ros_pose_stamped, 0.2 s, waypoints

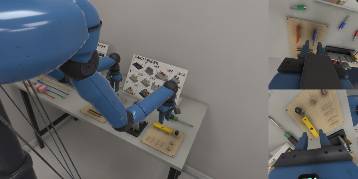R 535 -362 101, 0 0 -100, -92 39 0, 40. L 609 38 117, -1 0 -100, 0 -100 0, 30. Base. Camera -264 -582 855, 73 39 -57, 50 -86 5
right_pose: {position: {x: 0.5349, y: -0.3617, z: 0.1009}, orientation: {x: -0.553, y: 0.833, z: 0.002, w: 0.001}}
right_gripper: {position: 0.0404}
left_pose: {position: {x: 0.6089, y: 0.0376, z: 0.1170}, orientation: {x: -1.000, y: 0.002, z: 0.003, w: 0.000}}
left_gripper: {position: 0.0296}
base: {forward: 0.0000, left: 0.0000, turn_left: 0.000}

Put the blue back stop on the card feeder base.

right_pose: {position: {x: 0.5397, y: -0.3810, z: 0.0975}, orientation: {x: -0.614, y: 0.790, z: 0.002, w: 0.000}}
left_pose: {position: {x: 0.6087, y: 0.0377, z: 0.1171}, orientation: {x: -1.000, y: 0.002, z: 0.003, w: 0.000}}
base: {forward: 0.0000, left: -0.0002, turn_left: 0.000}
